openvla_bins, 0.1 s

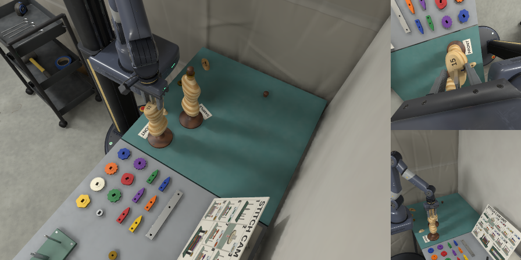R -142 -93 936, -1 52 85, -86 -44 27, 45. Base. Camera 986, 1 -53 -85

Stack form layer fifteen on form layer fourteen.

128 128 128 128 128 128 127 128 128 128
